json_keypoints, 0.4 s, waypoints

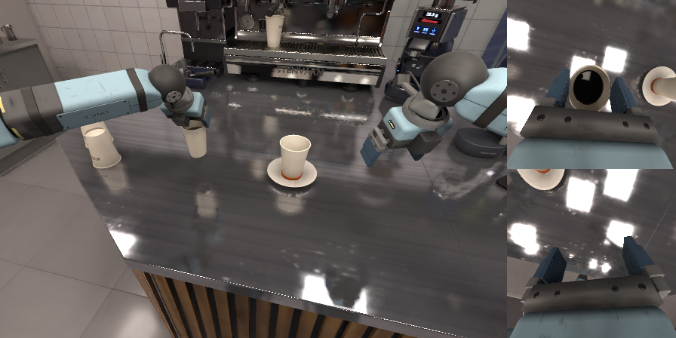R 634 -147 220, 28 13 -95, 41 -91 0, 94. L 746 331 181, 62 4 -79, 7 -100 0, 65. Camera 151 20 518, 76 18 -62, 23 -97 0
{"right": {"points": [600.1, -163.0, 334.2, 610.6, -95.8, 220.3, 657.6, -199.1, 220.1]}, "left": {"points": [672.0, 326.1, 274.7, 749.1, 288.4, 180.7, 743.2, 373.3, 180.3]}}

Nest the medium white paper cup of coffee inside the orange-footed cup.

{"right": {"points": [600.0, -163.3, 334.2, 610.4, -96.0, 220.3, 657.5, -199.3, 220.1]}, "left": {"points": [679.2, 280.4, 342.8, 755.4, 241.8, 248.6, 751.2, 325.7, 248.3]}}
